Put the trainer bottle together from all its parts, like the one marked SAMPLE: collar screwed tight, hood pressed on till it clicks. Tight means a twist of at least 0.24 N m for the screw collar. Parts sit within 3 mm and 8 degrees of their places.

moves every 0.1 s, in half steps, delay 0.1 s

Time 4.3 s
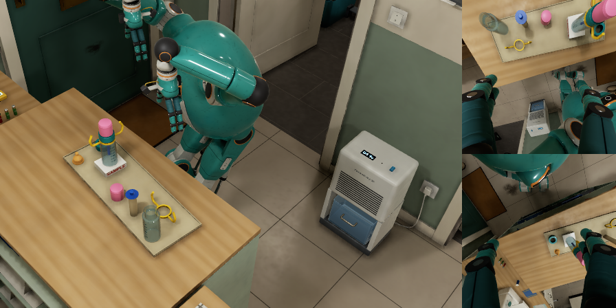C545 R434783662500600500544500410126t500425646i512574647m488574647e400760718 L470788580500600499455501589126t500575645i512426647m488426647e536765584

hold
B500501501
B500503502
B500506504
B500509507
B500513510
B500516512
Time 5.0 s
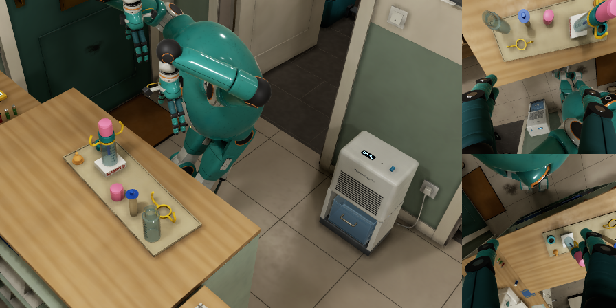C545 R435783659500600499545499411126t500425646i512574647m488574647e401760715 L473788578500600499454501589126t500575645i512426647m488426647e538765582

B500518514
B500521516
B500523518
B500526520
B499528522
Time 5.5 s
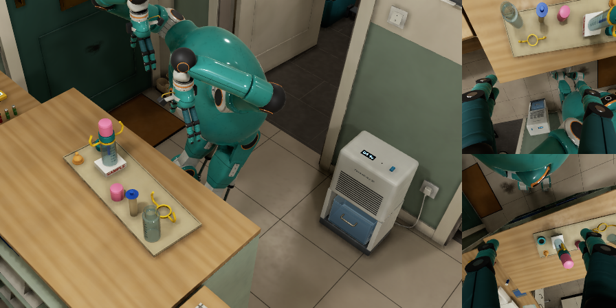C545 R443783647500600500550499413126t500425646i512574647m488574647e405760700 L485788567500600499449501586126t500575645i512426647m488426647e550765576

B499531524
B500532525
B500534526
B499535527
B499537528
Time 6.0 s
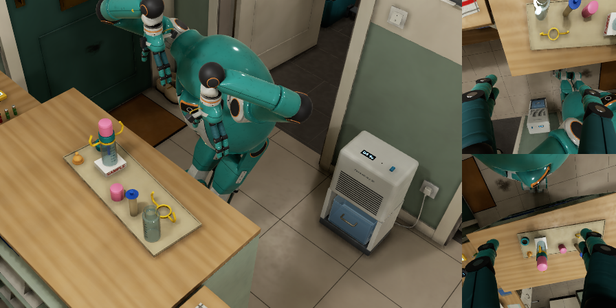C545 R456783627500600500558499418126t500425646i512574647m488574647e414760677 L505788552500600499441501581126t500575645i512426647m488426647e569765566

B499538529
B499538530
B499539530
B500540531
B500540531
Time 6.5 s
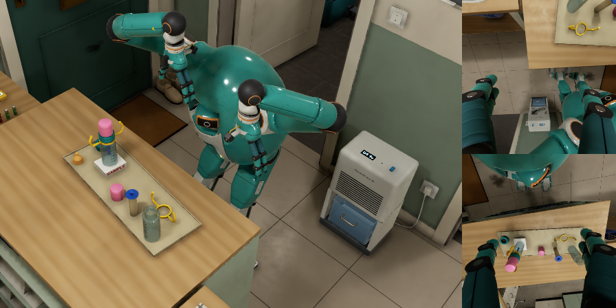C545 R475783605500600500566500425126t500425646i512574647m488574647e428760650 L532788536500600500433501574126t500575645i512426647m488426647e594765557

B499539530
B499539530
B499539530
B499538529
B499537528
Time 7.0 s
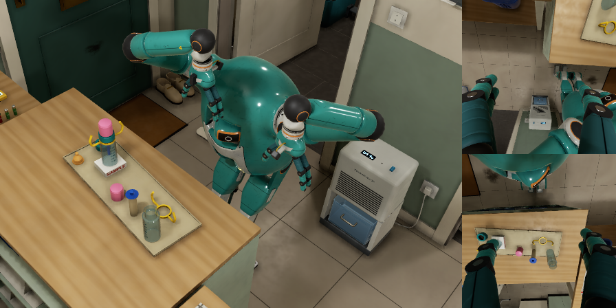C545 R497783584500600500574500433126t500425646i512574647m488574647e445760624 L562788522500600500425501566126t500575645i512426647m488426647e621765550

B499535527
B500533526
B500532525
B500530524
B499528521
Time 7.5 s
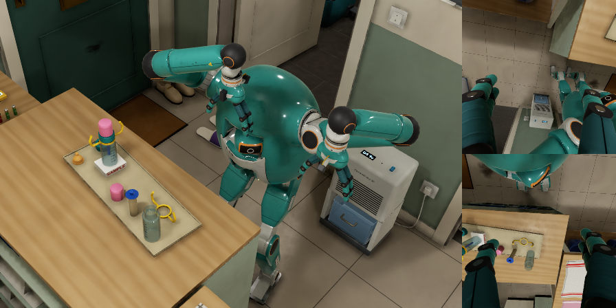C545 R518783568500600500581500441126t500425646i512574647m488574647e462760602 L589788513501600500419501558126t500575645i512426647m488426647e645765547

B499526520
B500523518
B500520516
B500518513
B500515511
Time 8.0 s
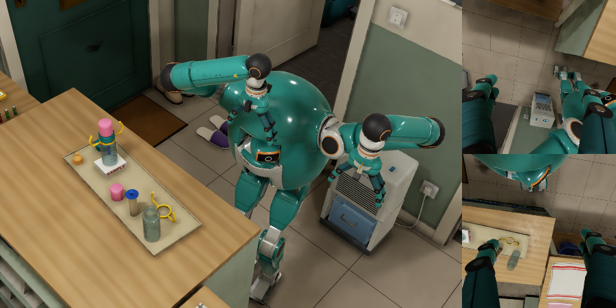C545 R534783558500600500585500447126t500425646i512574647m488574647e476760588 L609788508500600500415501552126t500575645i512426647m488426647e662765546

B500512509
B500509507
B500506505
hold
hold
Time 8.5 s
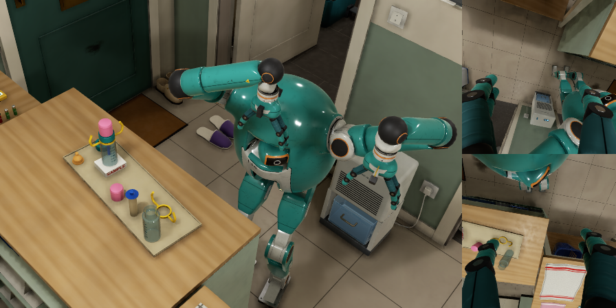C545 R542783554500600500586500450126t500425646i512574647m488574647e482760582 L618788506501600500413501549126t500575645i512426647m488426647e670765546

hold
hold
hold
hold
hold
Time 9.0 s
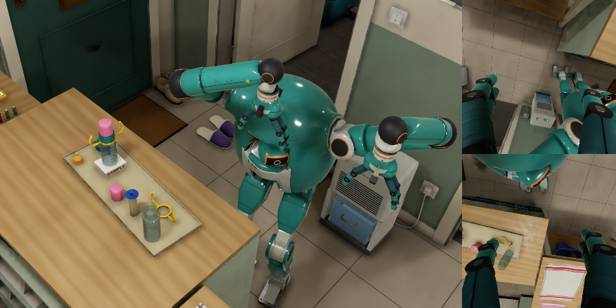C545 R542783554500600500586500450126t500425646i512574647m488574647e482760582 L618788506501600500413501549126t500575645i512426647m488426647e670765546

hold
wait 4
R490508500500496500500t500502500i500499500m500499500e488498508 L495520506502506504500t500498501i500502501m500502501e512518494
R478518498500490500500t500506503i500495502m500495502e476496517 L488542511502510510500t500494503i500505502m500505502e523536488
R468526498500484500500t500505500i500495500m500495500e465498523 L483552515504512514500t500497501i500502501m500502501e528554479
R461530497500482500500e462496528 L482552516504514514500t500490503i500508502m500508502
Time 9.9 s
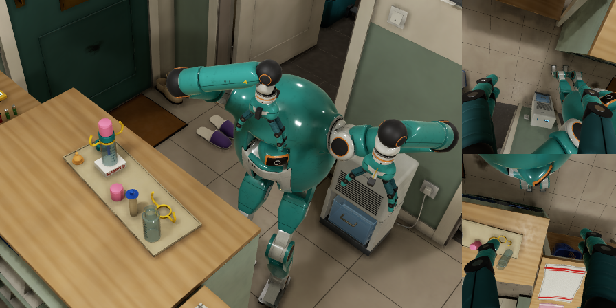C545 R540784554500600500588500453126t500427646i512572647m488572647e480759584 L616793507497600501415497552126t500573646i512428647m488428647e672769545

R458532497500480500500t500502498i500497499m500497499e459500528 L476556517504518514500t500503498i500498499m500498499e513602433
R450540495500476500500t500502499i500497499m500497499e454502535 L468564518505520517500t500500498i500501499m500501499e504612431
R434556493500468500500t500504500i500495500m500495500e443520531 L460578521505522522500t500501497i500500498m500500498e505608453
R427562495500464500500t500511500i500490500m500490500e437540523 L450578524503526525500t500498499i500502499m500502499e510580482
R427564495501464498500t500504501i500497501m500497501e442538527 L447578524503526525500t500496499i500503499m500503499e511568493
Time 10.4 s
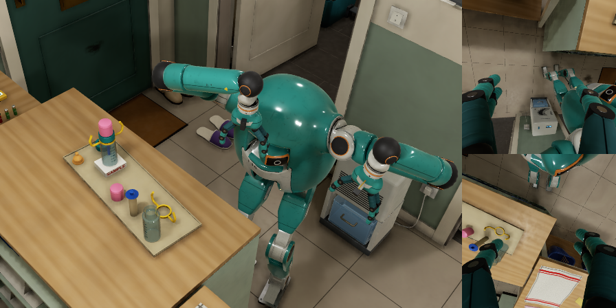C545 R526795553500600499596500474115t500433646i512565647m488565647e467761592 L608809512482598506427482566122t500570646i512431647m488431647e676795531

R425562493500464500500t500497500i500500499m500500499e445534533 L441574522501526527500t500496500i500504500m500504500
R428562493500464500500t500502499i500494499m500494499e448540529 L435568519501524527500t500496500i500504500m500504500
R428566493500462500500t500509499i500490499m500490499e450548526 L429564517498524527500t500497500i500505500m500505500
R427566495500462500500t500511499i500488500m500488500 L425558516497524529500t500496500i500504500m500504500
R428566493500464500500t500510500i500487499m500487499 L422554514497524529500t500492500i500504500m500504500
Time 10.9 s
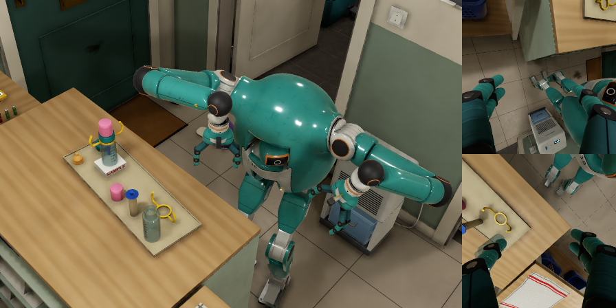C545 R505815551501600500599499511094t500443646i512554646m488554646e450775601 L589830519459590514453466582109t500564646i512438647m488438647e676814527

R431562493499464502500t500507500i500494500m500494500 L417548510494522529500t500496500i500504500m500504500
R430568494499462502500t500506500i500494499m500494499 L411544508493522531500t500493500i500504500m500504500e462566471
R430568494500464500500t500506500i500497499m500497499 L408540508493520531500t500498500i500504500m500504500
R431568493500464500500t500501500i500494499m500494499 L402536506493520531500t500494500i500505500m500505500
R434568493499464502500t500508500i500489498m500489498e478534531 L401530504492520529500t500499500i500505500m500505500
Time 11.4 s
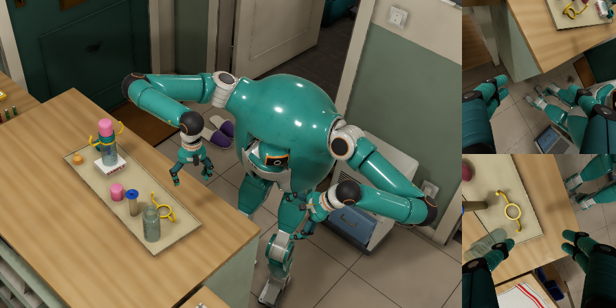C545 R486833550501600500590499544073t500453646i512543645m488543645e440789609 L564842522440577520482462590096t500556646i512443647m488443647e665831519

R434568493499464502500t500502500i500500499m500500499e479532532 L399526500490518531500t500499500i500505500m500505500
R435568494498464499500t500505500i500499500m500499500e482534529 L398522499490516531500t500499500i500504500m500504500
R447560495498470499500t500500498i500506501m500506501e485530524 L396520498490514528500t500498500
R461544497499476502500 L396514495487514528500t500499500
R477524497499486502500i500503500m500503500 L397510493487512528500t500494500i500506500m500506500
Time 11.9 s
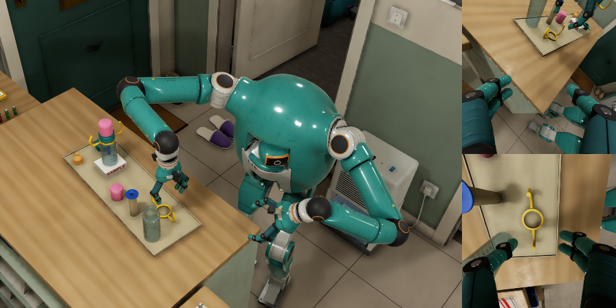C545 R470849549501600500574499568065t500457645i512540645m488540645e437796615 L539848523426562526505467594087t500553646i512449647m488449647e648845515

L397508491489510527500t500501500i500501500m500501500
L394504488489510527500t500499500i500499500m500499500
L394502488489510527500t500501500
L395500487489508527500
L396498485489506527500
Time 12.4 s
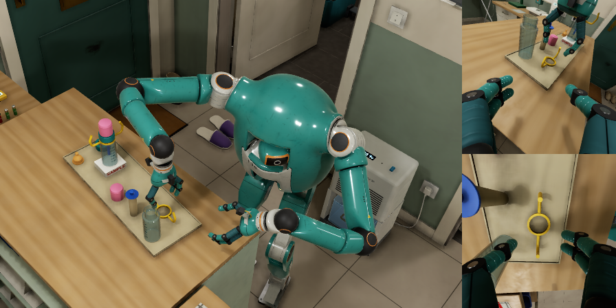C545 R467852548500600500569500572069t500457644i512543645m488543645e436797616 L510849522416545530523481595085t500552646i512450647m488450647e626856514

L397496483487504525500
L402494484488504524500
L416494486490504518500
L433494487493502515500
L459496490495500509500
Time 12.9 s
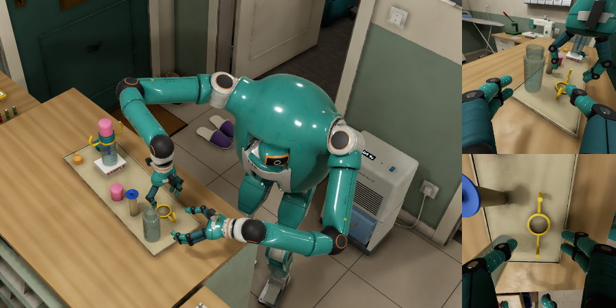C545 R467852548500600500569500572069t500457644i512543645m488543645e436797616 L484847519410529532532497595085t500552646i512450647m488450647e603859516

hold
L500500497499498502500
L501500498
R499502502t500501498i500498498m500498498
R496512502t500502500i500498500m500498500 L492506504
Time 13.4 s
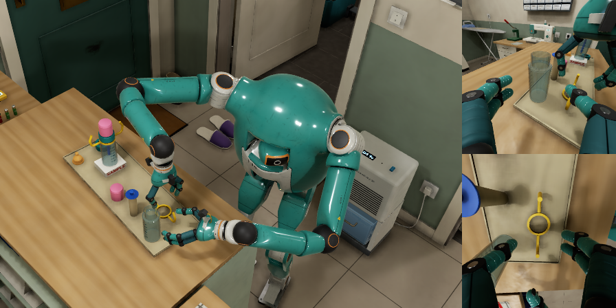C545 R468852548500600500569500572069t500457644i512543645m488543645e436797616 L478846518408526531532500595085t500552646i512450647m488450647e599859517

R490526502t500500499i500499499m500499499 L481516508
R490546502t500502499i500499500m500499500 L467528515
R493562502t500500499i500500499m500500499 L452536520t500497500i500501500m500501500
R496564502t500502500i500499500m500499500 L447532521t500496500i500502500m500502500
R499554502t500505500i500497500m500497500 L448522520t500498500i500501500m500501500
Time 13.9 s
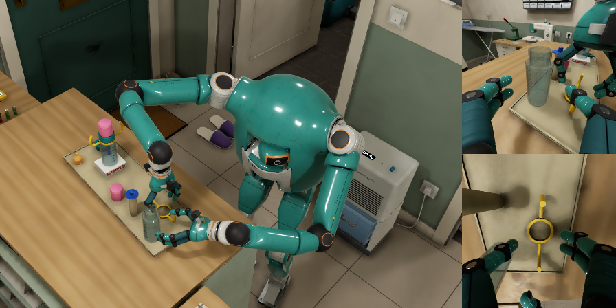C545 R466861549500600500569500572065t500459642i512541644m488541644e435801617 L472852521409526531532500595085t500551646i512450647m488450647e594860520

R500536500t500500499i500500499m500500499 L457512514t500496500i500505500m500505500
R500524500 L468510510t500497500i500505500m500505500
R500514500 L482506506i500505500m500505500
Ri500501499m500501499 Lt500498500i500505500m500505500
Li500504500m500504500
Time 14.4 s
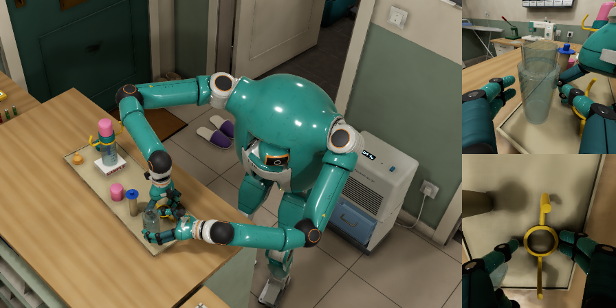C545 R465870549500600500569500572063t500460641i512539642m488539642e435805617 L461855525409526531532500595075t500546646i512455647m488455647e585859523

Rt500498500i500502500m500502500 Lt500502500i500501500m500501500
L498500499t500492500i500507500m500507500
Lt500496500i500505500m500505500
Ri500502501 Lt500496500i500505500m500505500
Rt500498501 Lt500495500i500503500m500503500
Rt500497501m500502501 Lt500490499i500507499m500507499
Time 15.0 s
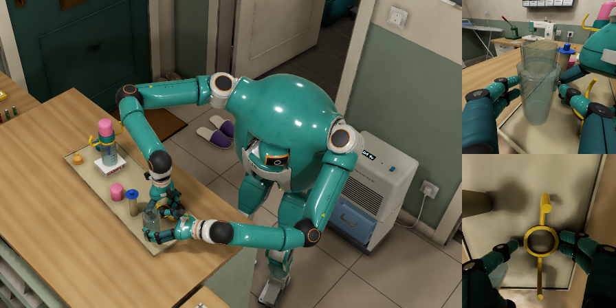C545 R465870549500600500569500572063t500459640i512540641m488540641e435805617 L461855525409526531532500595062t500541646i512462647m488462647e585859523

Lt500499500i500501500m500501500
Rm500502501 Lt500499500
Lt500499500i500500501m500500501
Ri500503502 Lt500491498i500506499m500506499
Rm500503501 Lt500484497i500512498m500512498
Lt500480495i500516497m500516497
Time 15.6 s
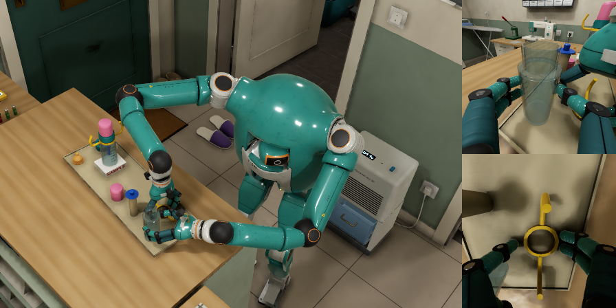C545 R465870549500600500569500572064t500458641i512540642m488540642e435805617 L461855525409526531532500595051t500534645i512466647m488466647e585859523

Ri500503501 Lt500482496i500514497m500514497
Lt500474492i500520495m500520495
L500502497t500473491i500521495m500521495
Lt500471490i500523494m500523494
L500504500
Ri500504501
Rt500499500m500501500
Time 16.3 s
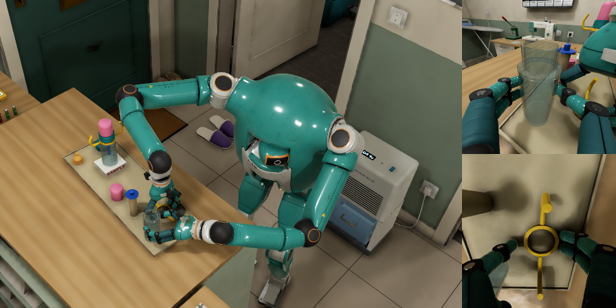C545 R465870549500600500569500572066t500458641i512540642m488541642e435805617 L461855525408526531532500595048t500533645i512468646m488467646e585860523

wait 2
R502518501t500503496i500496492m500494492
R502526501t500510491i500489489m500488489
R502524501t500513490i500488490m500488490 L498504499
Ri500496495m500496495
Rt500506498i500502500m500503500
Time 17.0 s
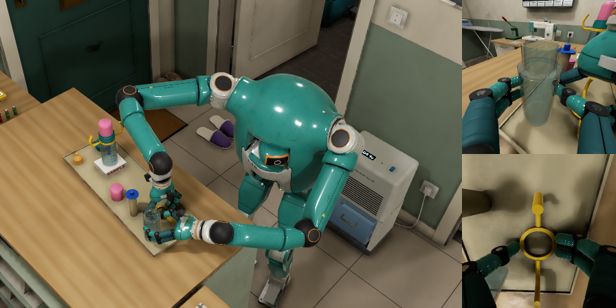C545 R465872549499600499569502572048t500465632i512531632m488530632e435806617 L461856525408526531532500595048t500533645i512468646m488467646e585860523

Rt500502506i500499501m500500501
Rt500500508i500494500m500495500
Rt500503507i500491498m500491498
R500500503m500492498
R499492504t500507498i500490496m500491496
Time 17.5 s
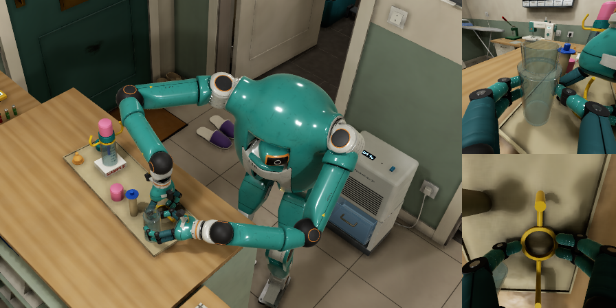C545 R466871549499600499569502572048t500466637i512531632m488530632e435806617 L461856525408526531532501595048t500533645i512468646m488467646e585860523

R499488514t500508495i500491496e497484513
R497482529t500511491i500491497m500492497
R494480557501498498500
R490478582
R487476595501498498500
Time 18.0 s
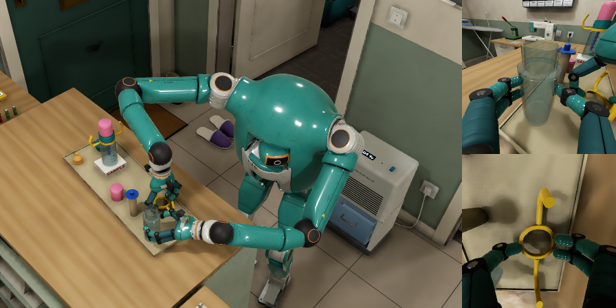C545 R464866561500600500569500573042t500468632i512529631m488527631e433801628 L461855525408526531532500595048t500533645i512468646m488467646e585860523

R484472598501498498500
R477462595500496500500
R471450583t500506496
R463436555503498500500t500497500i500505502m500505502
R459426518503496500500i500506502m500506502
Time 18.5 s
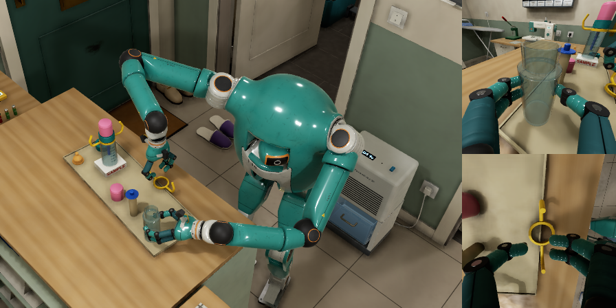C545 R459856582500600499567501574029t500476628i512522629m488522629e434793651 L461855525408526531532500595048t500533645i512468646m488467646e585860523

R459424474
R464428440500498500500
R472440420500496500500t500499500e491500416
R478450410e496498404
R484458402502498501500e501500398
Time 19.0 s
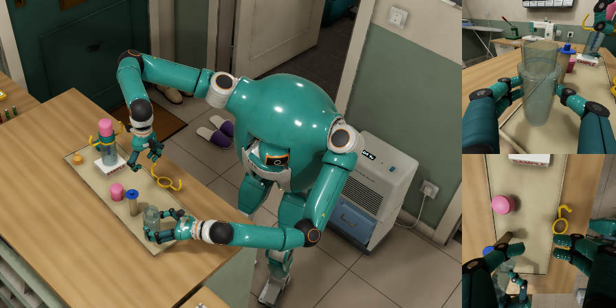C545 R450837571501600500565500576039t500471630i512528631m488528631e434790646 L461855525408526531532500595048t500533645i512468646m488467646e585859523

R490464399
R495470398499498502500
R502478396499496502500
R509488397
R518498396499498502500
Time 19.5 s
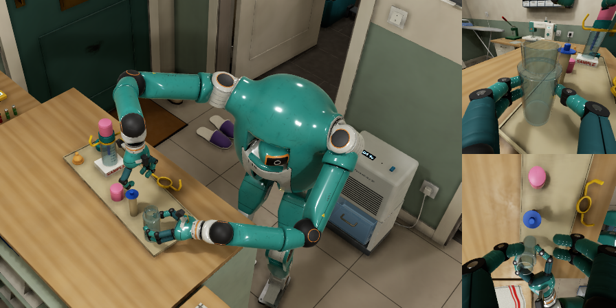C545 R448829544501600501563499578040t500471630i512528631m488528631e437790617 L461856525408526531532500595048t500533645i512468646m488467646e585860523

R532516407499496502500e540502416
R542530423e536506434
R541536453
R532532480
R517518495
